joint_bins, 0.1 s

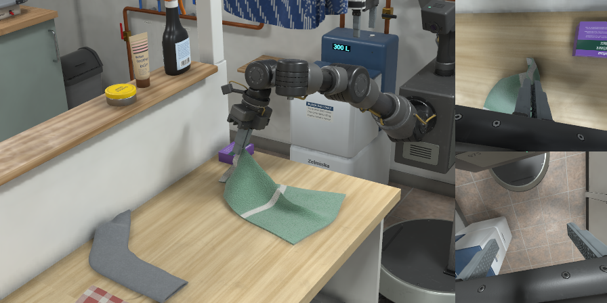R joints 159 -6 -121 67 66 106 -58, 312 52 207, 0 0 -100, 0 100 0, 110. L joints 166 47 102 29 81 72 -8, 303 822 96, 25 22 -94, -14 -96 -26, 4. Torso joints 368. Camera -604 2133 879, 52 -73 -44, -82 -57 -4

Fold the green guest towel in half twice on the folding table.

128 128 129 127 127 129 127 255 119 115 113 160 125 105 103 0 128
